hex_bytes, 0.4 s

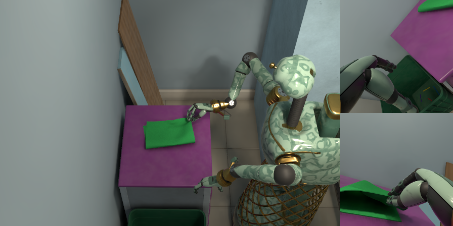R 50 1658 1218, -68 58 -45, -72 -65 25, 0, tips 13 31 105, 18 40 105, 3 41 106. L 115 1629 844, 0 100 0, 100 0 -2, 81, tips 13 10 103, 18 -89 104, 3 -90 105. Camera 2456, -2 80 60, 100 2 0

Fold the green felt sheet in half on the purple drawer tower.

8198227DD804A74ABAFFF80687B7BF7F97B07D68027D37E9800800800800800800000800800800800800800800800800
